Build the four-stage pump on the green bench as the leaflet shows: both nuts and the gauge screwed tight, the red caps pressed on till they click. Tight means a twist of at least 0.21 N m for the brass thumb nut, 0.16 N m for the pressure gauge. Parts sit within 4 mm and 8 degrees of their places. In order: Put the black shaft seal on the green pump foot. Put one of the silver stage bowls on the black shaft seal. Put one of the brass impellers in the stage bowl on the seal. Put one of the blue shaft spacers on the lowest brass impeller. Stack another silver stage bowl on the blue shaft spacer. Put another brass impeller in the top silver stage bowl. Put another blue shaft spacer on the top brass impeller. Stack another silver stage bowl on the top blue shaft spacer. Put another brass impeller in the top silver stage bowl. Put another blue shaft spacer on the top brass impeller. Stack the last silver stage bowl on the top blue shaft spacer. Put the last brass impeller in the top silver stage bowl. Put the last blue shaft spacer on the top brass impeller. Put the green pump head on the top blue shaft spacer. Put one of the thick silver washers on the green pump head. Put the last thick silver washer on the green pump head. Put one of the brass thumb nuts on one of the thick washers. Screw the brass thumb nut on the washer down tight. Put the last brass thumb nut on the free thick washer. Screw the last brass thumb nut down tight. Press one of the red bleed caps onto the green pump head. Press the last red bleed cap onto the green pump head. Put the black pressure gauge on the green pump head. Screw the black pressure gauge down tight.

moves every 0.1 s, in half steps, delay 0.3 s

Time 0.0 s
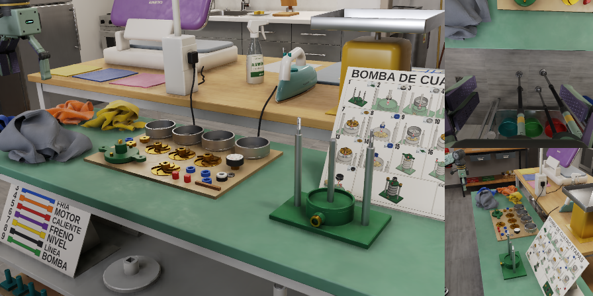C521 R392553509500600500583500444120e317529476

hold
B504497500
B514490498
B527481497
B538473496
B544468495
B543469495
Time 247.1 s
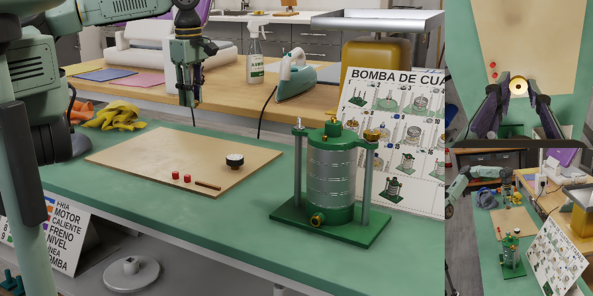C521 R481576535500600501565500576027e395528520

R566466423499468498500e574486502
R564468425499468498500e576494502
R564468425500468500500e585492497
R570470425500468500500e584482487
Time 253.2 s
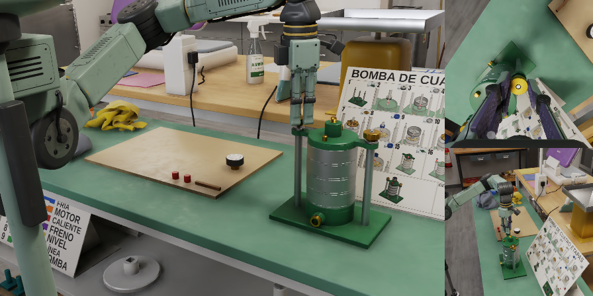C521 R538569474500600500495500600027e460529514

R501508502501612502500e504510502
R500508500501610502500e501506502
R498508501500608500500e497496500
R500508500500612503500e498502501
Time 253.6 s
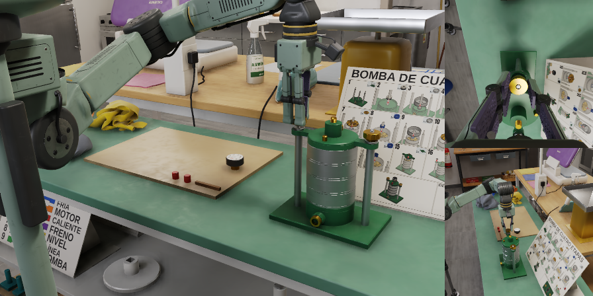C521 R538569474501600500567499574027e462535515

R500508500501612502500e503506500
R498506501501610502500e500500500
R500506503501612502500
R500506503501608502500e498500501
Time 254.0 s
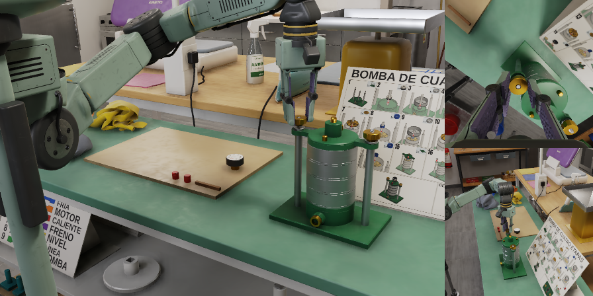C521 R539569474501600500600499502027e462535515

R500506503501610502500e497496500
R500506503501612502500
R500506503501612502500e500500500
R500506503501610502500e497496500
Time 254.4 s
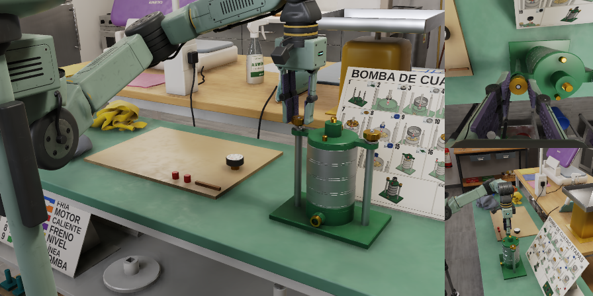C521 R539569474501600500571499430027e463535515

R500506503503604500500
R500506503502568499500
hold
hold
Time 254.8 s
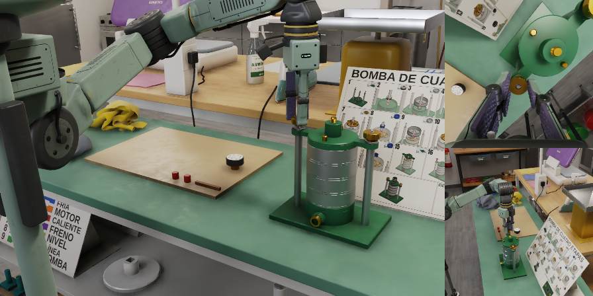C521 R539569474500600499499499400027e462535515

R500506503501500502500
hold
hold
R500506503500500500514
